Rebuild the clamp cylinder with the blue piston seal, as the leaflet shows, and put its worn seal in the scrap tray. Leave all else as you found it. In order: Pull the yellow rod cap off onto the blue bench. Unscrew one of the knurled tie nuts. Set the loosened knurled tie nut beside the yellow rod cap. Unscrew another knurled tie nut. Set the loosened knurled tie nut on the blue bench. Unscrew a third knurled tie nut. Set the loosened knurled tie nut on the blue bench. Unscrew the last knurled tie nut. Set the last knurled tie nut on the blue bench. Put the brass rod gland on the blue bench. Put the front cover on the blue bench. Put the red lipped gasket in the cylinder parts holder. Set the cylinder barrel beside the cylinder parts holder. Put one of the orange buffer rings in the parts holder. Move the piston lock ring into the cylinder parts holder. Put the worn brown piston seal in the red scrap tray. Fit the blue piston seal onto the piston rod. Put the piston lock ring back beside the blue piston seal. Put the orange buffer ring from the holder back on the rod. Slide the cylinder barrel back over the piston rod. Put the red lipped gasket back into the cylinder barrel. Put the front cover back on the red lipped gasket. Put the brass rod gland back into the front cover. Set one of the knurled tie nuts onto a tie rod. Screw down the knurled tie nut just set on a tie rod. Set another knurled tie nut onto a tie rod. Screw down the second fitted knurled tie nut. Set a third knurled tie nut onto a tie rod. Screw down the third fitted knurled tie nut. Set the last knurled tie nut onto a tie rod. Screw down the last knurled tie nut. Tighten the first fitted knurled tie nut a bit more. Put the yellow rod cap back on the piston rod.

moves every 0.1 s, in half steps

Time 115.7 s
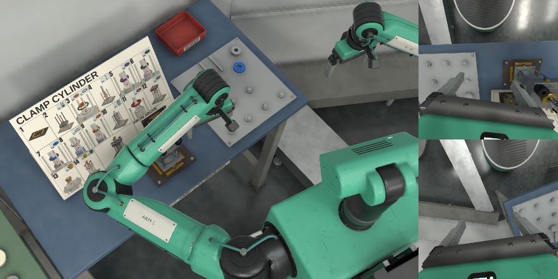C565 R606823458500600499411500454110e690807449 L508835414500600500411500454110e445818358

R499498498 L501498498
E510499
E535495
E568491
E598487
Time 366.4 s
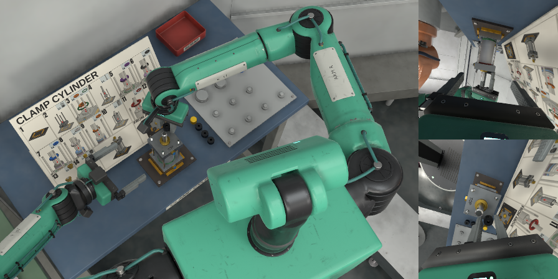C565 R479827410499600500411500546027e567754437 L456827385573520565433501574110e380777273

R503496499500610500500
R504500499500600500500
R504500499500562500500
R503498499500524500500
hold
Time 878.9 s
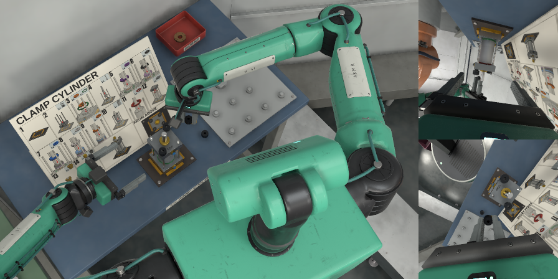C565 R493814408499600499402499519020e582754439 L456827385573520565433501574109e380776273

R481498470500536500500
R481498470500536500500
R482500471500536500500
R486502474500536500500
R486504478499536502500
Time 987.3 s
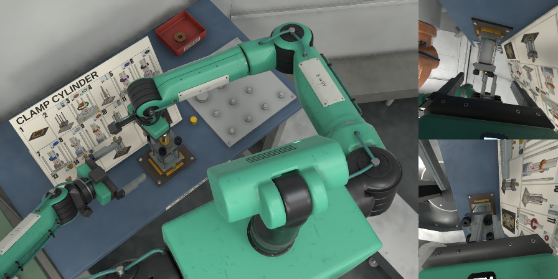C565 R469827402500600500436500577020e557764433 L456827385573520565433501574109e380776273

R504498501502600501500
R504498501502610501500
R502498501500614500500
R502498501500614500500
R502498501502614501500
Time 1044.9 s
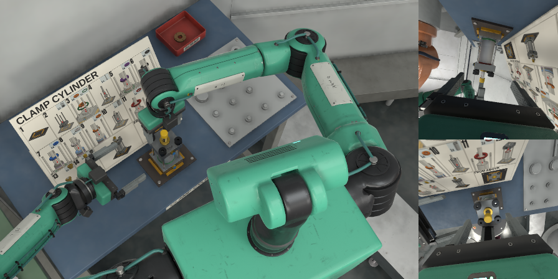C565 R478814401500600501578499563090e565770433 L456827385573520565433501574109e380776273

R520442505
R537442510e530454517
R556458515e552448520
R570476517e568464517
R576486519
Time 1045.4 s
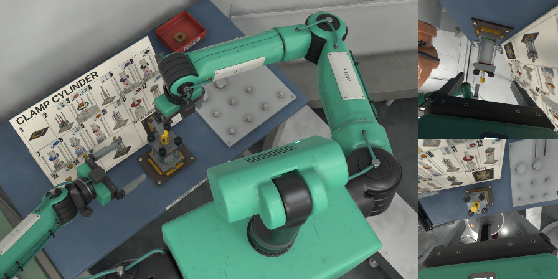C565 R491803405500600501578499563110e575760437 L456827385573520565433501574109e380776273

R573484523
R571482522
R571482522500500500500
R573482523
R576480526
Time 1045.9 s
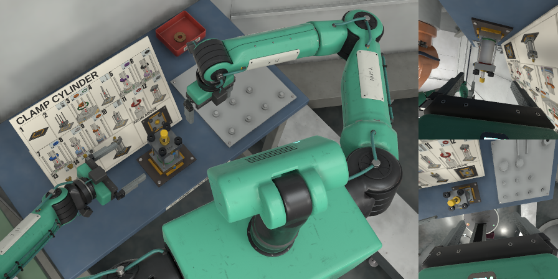C565 R509799412499600501578500563110e595757438 L456827385573520565433501574109e380776273

R576482524
R573486521
R563490519
R555490519
R542494514
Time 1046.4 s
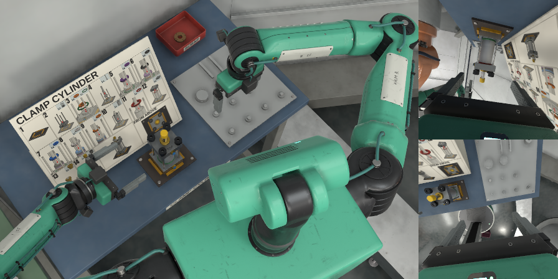C565 R526796417499600501578500563110e615755434 L456827385573521565433501574109e380776273

R529496508
R516498503
hold
hold
hold
hold
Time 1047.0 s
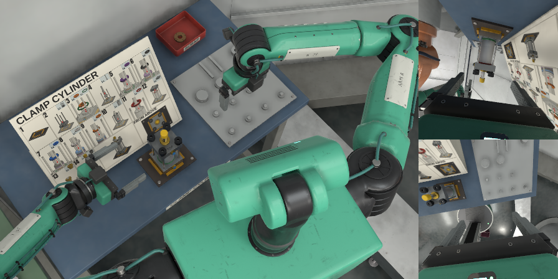C565 R528796418500600501578499563110e619754433 L456827385573521565433501574109e380776273

L501494492
L497490484
L494484475
L490480467
L488476460
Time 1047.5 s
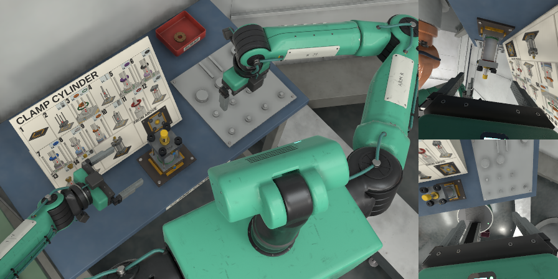C565 R528796418500600501578499563110e619754433 L454824380573521566433501574109e379773268

L486472455
L486472453
L485474457
L484474465
L485476470
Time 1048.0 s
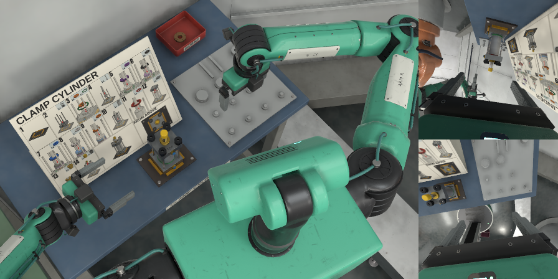C565 R528796418500600501578499563110e619754433 L450817369573521566433501574109e379764257

L489482477
L495488484
L501492492
L501496496
hold
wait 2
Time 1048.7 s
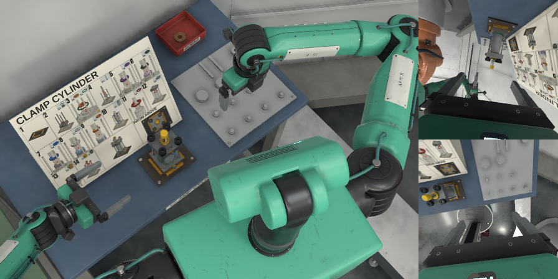C565 R528796418500600501578499563110e619754433 L449815366573521565433501574109e379760253

hold
L501500496
hold
hold
hold
hold
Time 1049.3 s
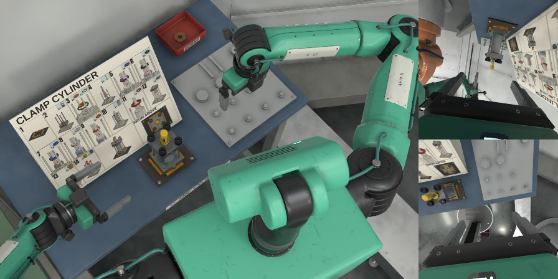C565 R528796418500600501578499563110e619754433 L449815366573521565433501574109e379760253

hold
hold
hold
hold
hold
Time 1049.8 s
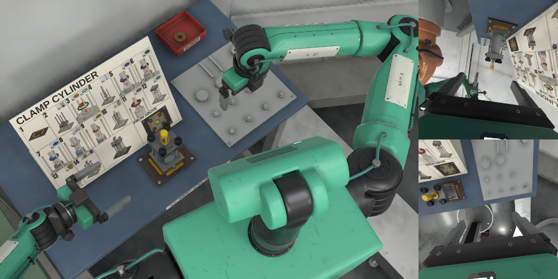C565 R528796418500600501578499563110e619754433 L449815366573521565433501574109e379760253

done
